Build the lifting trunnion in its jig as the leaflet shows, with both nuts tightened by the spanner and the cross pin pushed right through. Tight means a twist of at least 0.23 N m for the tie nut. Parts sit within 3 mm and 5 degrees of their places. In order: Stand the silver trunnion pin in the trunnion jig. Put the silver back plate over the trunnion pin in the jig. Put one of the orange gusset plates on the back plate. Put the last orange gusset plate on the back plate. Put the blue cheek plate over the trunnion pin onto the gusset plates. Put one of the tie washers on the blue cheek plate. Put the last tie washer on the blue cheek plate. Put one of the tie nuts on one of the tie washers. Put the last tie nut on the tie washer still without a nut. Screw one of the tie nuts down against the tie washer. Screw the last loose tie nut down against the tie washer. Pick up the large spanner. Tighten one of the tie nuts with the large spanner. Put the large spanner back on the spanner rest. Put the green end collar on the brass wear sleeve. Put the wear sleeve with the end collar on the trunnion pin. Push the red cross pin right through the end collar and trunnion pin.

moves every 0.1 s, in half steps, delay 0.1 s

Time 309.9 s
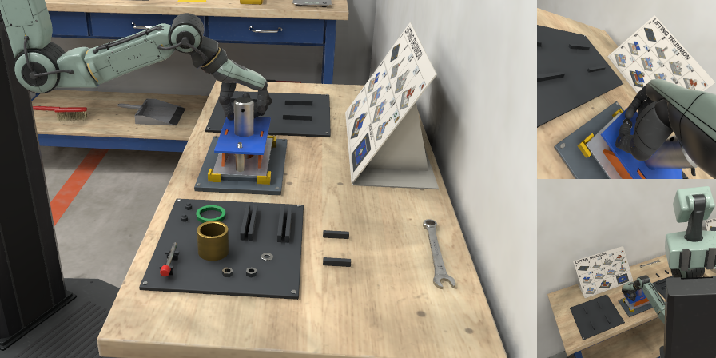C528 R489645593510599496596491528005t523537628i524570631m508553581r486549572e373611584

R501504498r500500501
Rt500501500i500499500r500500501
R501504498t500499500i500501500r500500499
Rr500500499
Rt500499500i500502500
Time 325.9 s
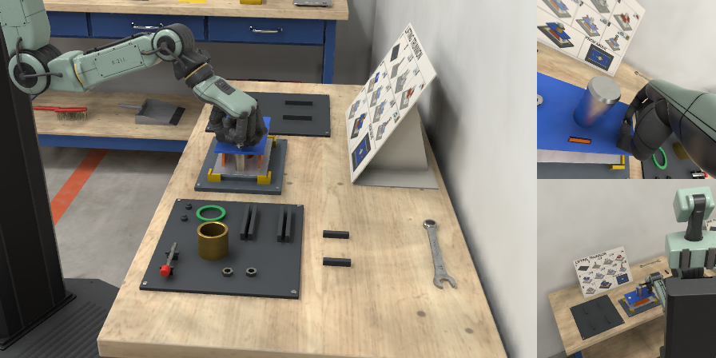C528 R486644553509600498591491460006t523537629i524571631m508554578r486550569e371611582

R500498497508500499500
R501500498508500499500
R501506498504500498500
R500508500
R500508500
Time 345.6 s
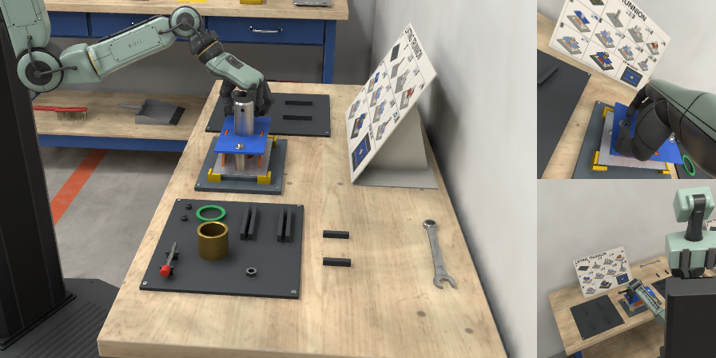C528 R489643592510599498593490465014t522533629i523579630m508552584r487550573e372611586

Rr500498505
Rr500499503
hold
Rr500500501
Rm500500501
Rt501499500i500501500
R499488502
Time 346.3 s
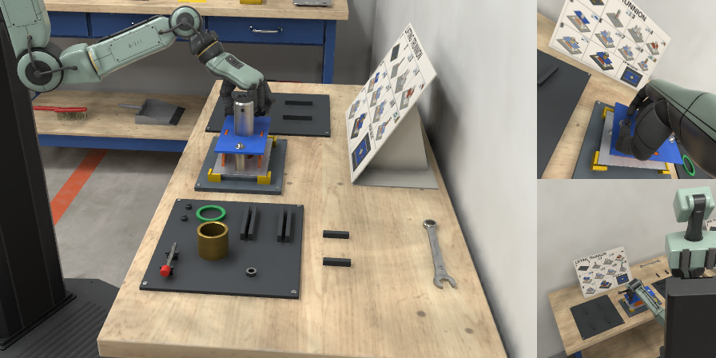C528 R489643592510599498593490465013t522534629i523579630m508552590r487548580e372611586

R499468502t500498500
R500440500
R503412497
R504396493
R502394488499502502500
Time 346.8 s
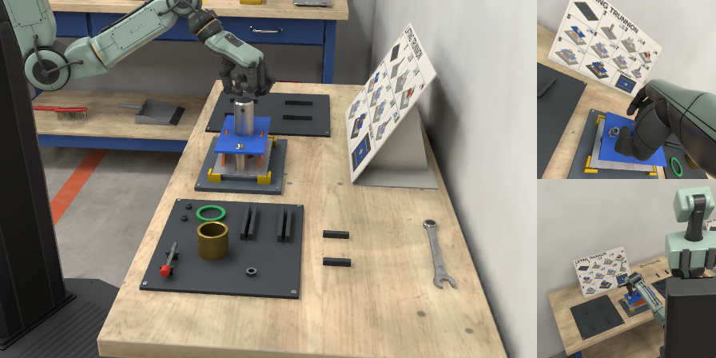C528 R489624591510599498593490465015t522532629i523580630m508552590r487548580e379610587

R500396482500504503500
R500402472500504503500
R502414453499508502500
R504432431499512502500
R505462414500514503500
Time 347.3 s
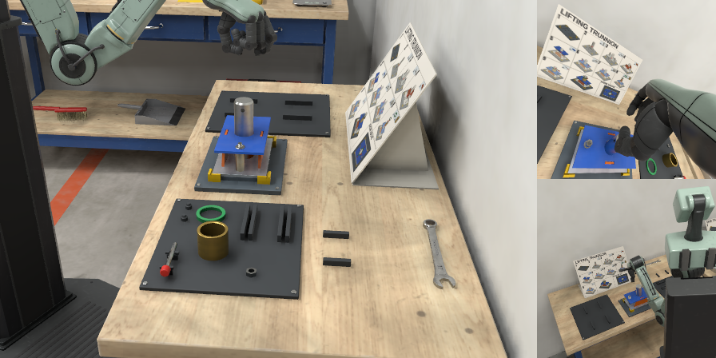C528 R489600580510599497590490459015t522532629i523580630m508552590r487548580e395606586

R503496402500516503500
R503520394499516502500
R506534394499516502500
R505540396499516502500
R504542397498518499500
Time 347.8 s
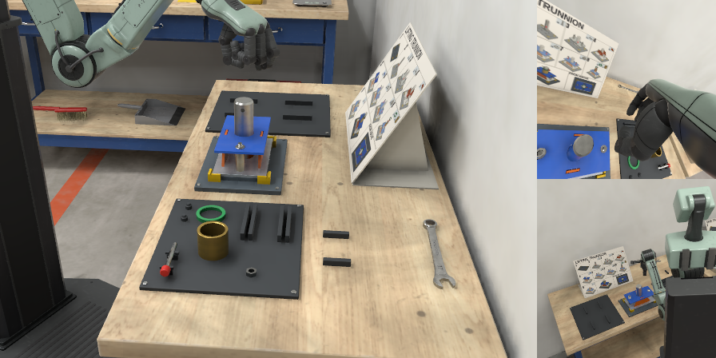C528 R491604552507600497584493446015t522532629i523580630m508552590r487548580e396606578

R503542402498518499500
R502538403497516500500
R502536403497516500500
R503538402498516499500
R504540400500516500500
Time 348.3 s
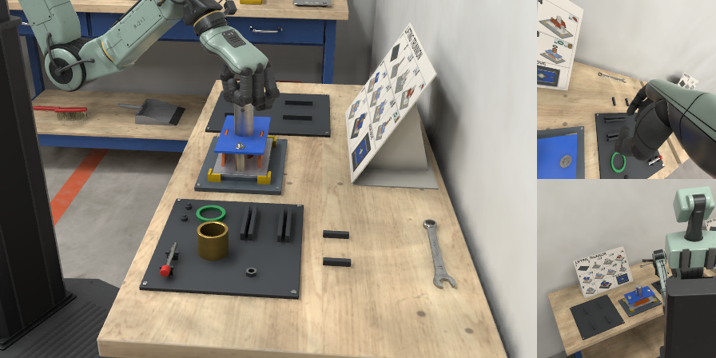C528 R491615525506600496574493433015t522532629i523580630m508552590r487548580e396605571

R506542401499516502500
R506542401497518500500
R503544399498518499500
R500542399498516499500
R500540402497516500500
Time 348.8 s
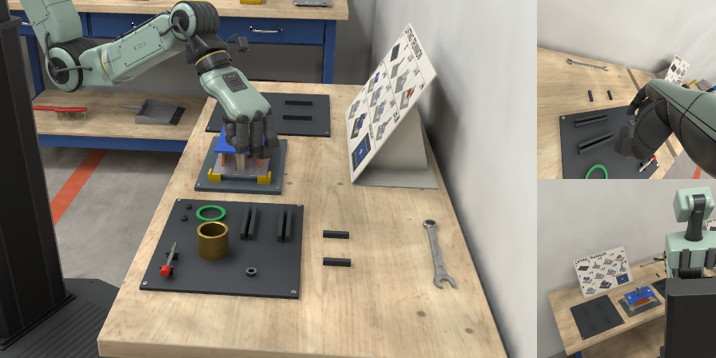C528 R492627497504600496563495422015t522532629i523580630m508552590r487548580e400602561

R503542402497516500500
R504546403498516499500
R502554409498514499500
R499566419497514500500
R498576436496512499500
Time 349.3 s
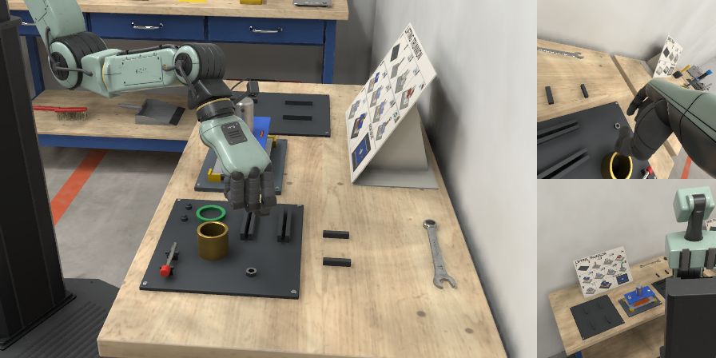C528 R493641472502600496551496414015t522532629i523580630m508552590r487548580e406595550

R500584456497508497500
R500576474
R502558488498502499500
R503534497
hold
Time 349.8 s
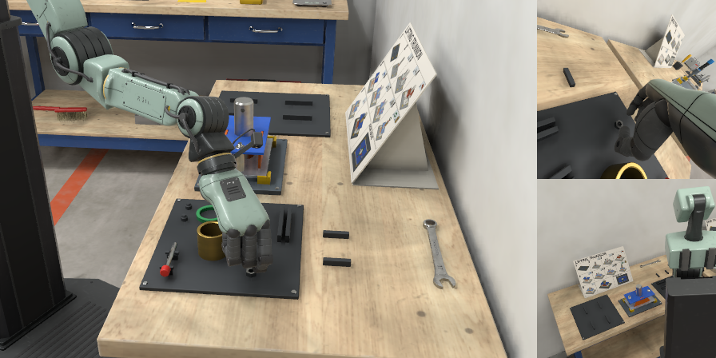C528 R493658464503600496548495412015t522532629i523580630m508552590r487548580e408592546

hold
R500500503
hold
hold
R503502500
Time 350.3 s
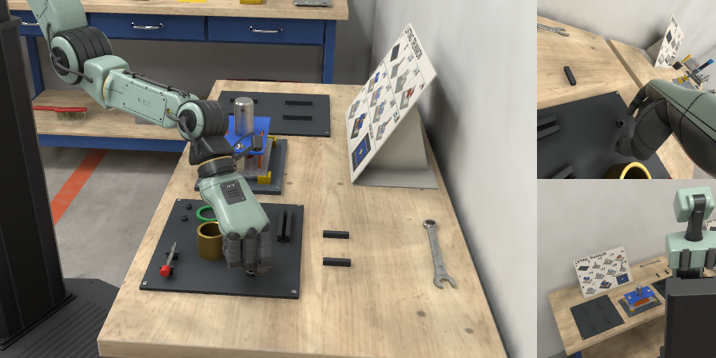C528 R493659465503600495548494412015t522532629i523580630m508552590r487548580e408592546

R504504501
R506506499499500502500
R506506499
R504508501
R503508503
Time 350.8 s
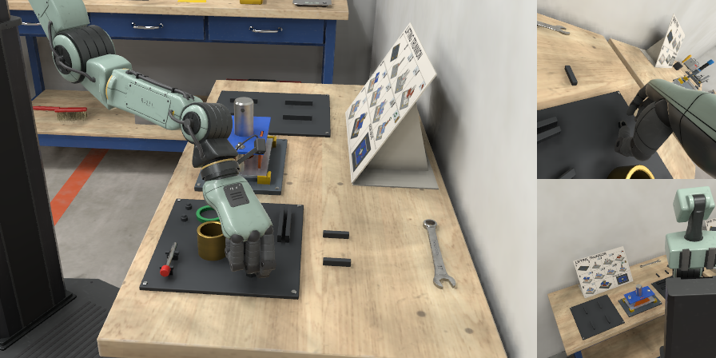C528 R494661465502600495548495412015t522532629i523580630m508552590r487548580e410591545

R500508503
R499508502
R500510500
R501510498
R501510498
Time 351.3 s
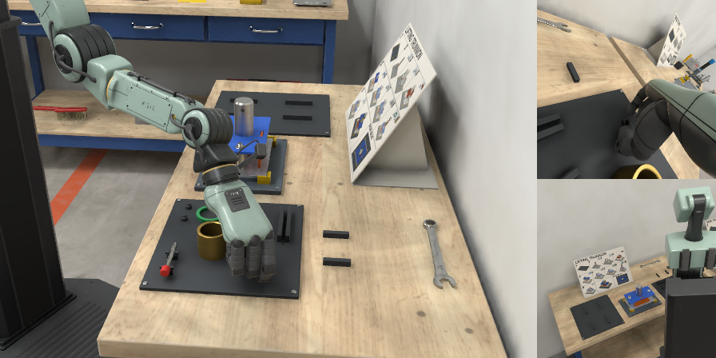C528 R494663465502600495548494412015t522532629i523580630m508552590r487548580e410591545

R500510500
R498508499
R500500500
hold
R500500500
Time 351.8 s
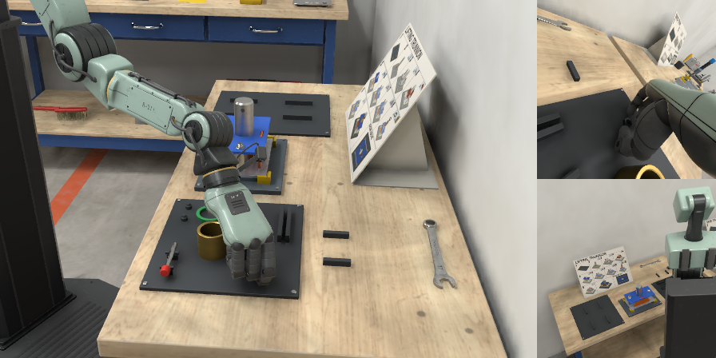C528 R494664465502600495548494412015t522532628i523580630m508552590r487548580e411591545

hold
hold
hold
Rt500502500i500498500
Rt500505500i500495500
hold
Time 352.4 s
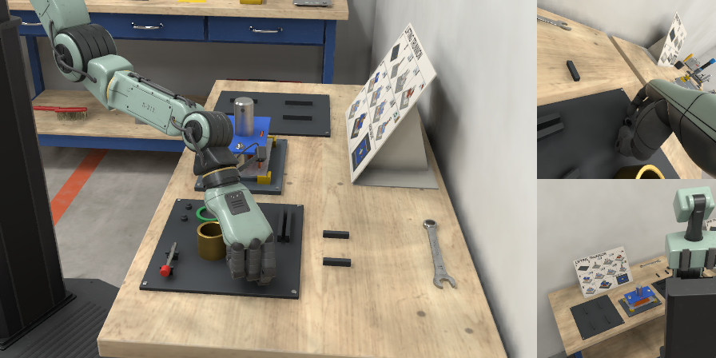C528 R494664465502600495548494412013t522533629i523579630m508552590r487548580e410591545

Ri500495500
Rt500502500i500495500
Ri501495500
Rt500502500i501495500
Rt500499500i500499500
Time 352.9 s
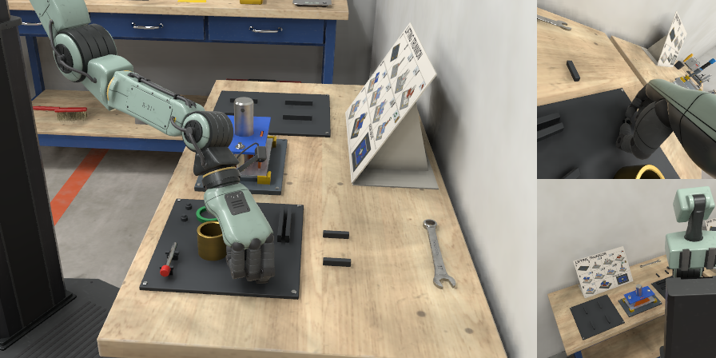C528 R494664465502600495548494412005t522538629i524571631m508552590r487548580e410591545

R500502500t500501499i500498499m500500498r500500499
Rt501504497i501496497m500499496r500500496
R500504500t501506497i501495497
Rt501507498i501494498m500500496r500500496
Rm500500496r500500497
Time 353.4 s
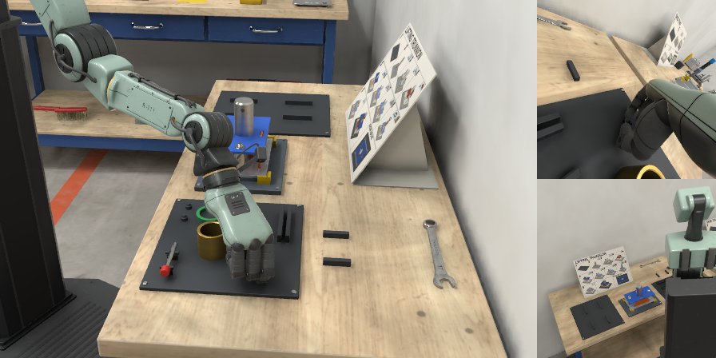C528 R494664465502600495548494412003t522538627i525570630m508552586r487548576e411591545

Rm500500496r500500497
Rm500500496r500501497
R499504502m500500496r500501497
hold
Ri501494497m500501497r500501497
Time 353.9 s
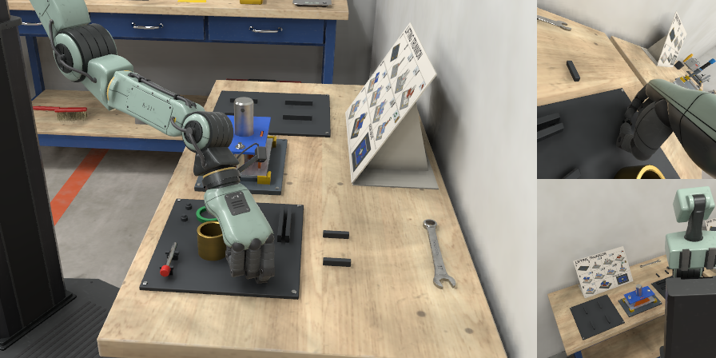C528 R494664465502600495548494412003t522539628i524570630m508552579r487549571e410591545

hold
hold
R499494502m500501498r500502498
R500484503
R503472500
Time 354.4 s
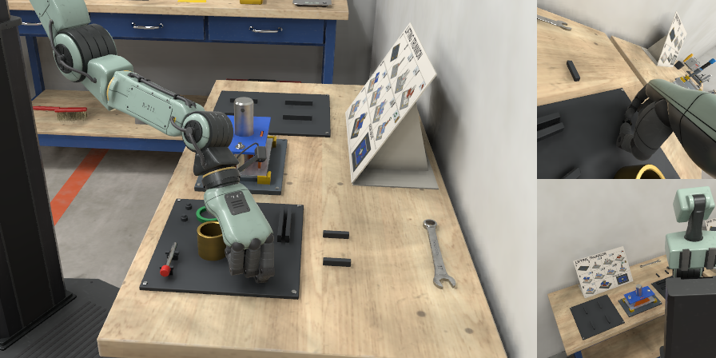C528 R494663465502600495548494412004t522539628i524570630m508553576r487552567e410591545

R500464500
R499448504500496500500
R499434514500490500500
R497432539500480500500
R496440562500472500500
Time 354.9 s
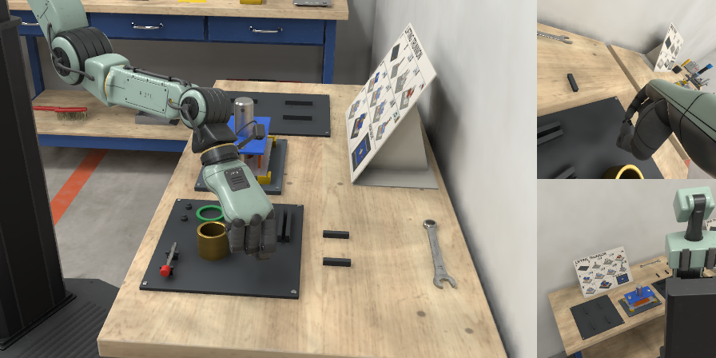C528 R494649467503600494552494415004t522539628i524570630m508554575r487552567e406595549

R495460576502466501500
R493478582502462501500
R494490583502460501500
R496494584502460501500
R495494586503462500500
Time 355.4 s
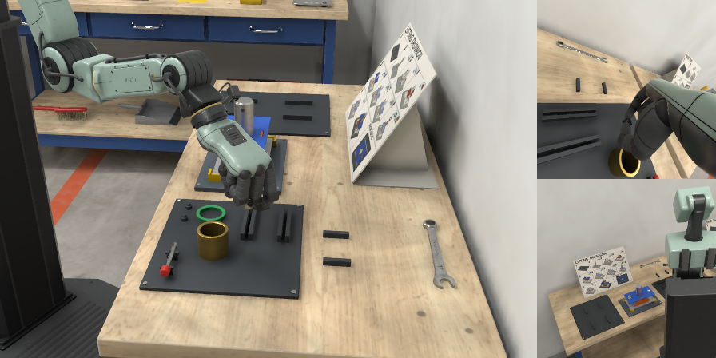C528 R492641489504600495578493437004t522539628i524570630m508554575r487552567e396602559

R494494583503462500500
R494496580502462501500
R494498577502462501500
R492498576503462500500
R492498579503462500500
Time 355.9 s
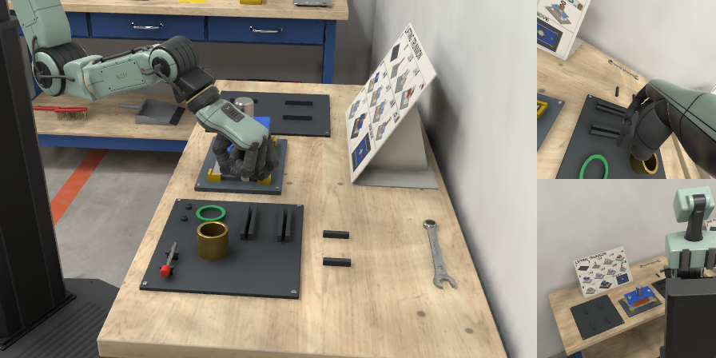C528 R491639511506600496595494469004t522539628i524570630m508554575r487552567e389606566

R494498580502460501500
R495500581502460501500
R495500581503462500500
R494500580503462500500
R492500579502462501500
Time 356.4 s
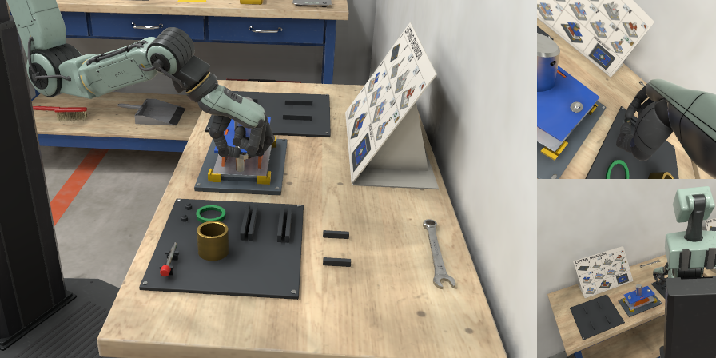C528 R489639533506600499600494505004t522539628i524570630m508554575r487552567e385608571

R492500579502462501500
R493502572502466501500
R494504557502472501500
R497510536503482500500
R499514517503492500500
